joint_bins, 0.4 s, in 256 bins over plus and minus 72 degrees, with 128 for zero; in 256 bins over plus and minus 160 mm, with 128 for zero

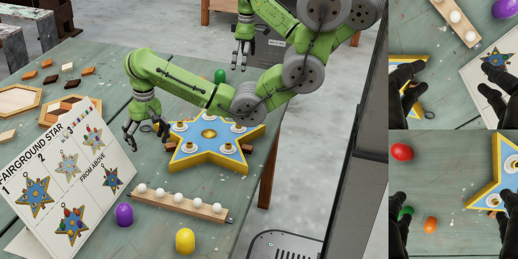R joints 17 -40 68 89 109 161 1, 360 -285 228, 0 0 -100, 0 100 0, 126, tips 18 -74 147, 18 74 147, -18 74 147, -18 -74 147. L joints 6 7 26 79 121 147 -19, 517 243 174, 0 0 -100, 69 72 0, 77, tips 18 46 147, 18 -47 147, -18 -46 147, -18 46 147. Torso joints 847. Base. Camera 30 1187 941, 28 -77 -57, -94 -34 0

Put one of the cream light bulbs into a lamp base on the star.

128 128 128 128 128 128 128 255 128 128 128 128 128 128 128 128 128 128 128 128 134 131 118 131 134 120 157 107 128 123 127 128 135 127 128 135 127 128 122 127 128 128 128 128
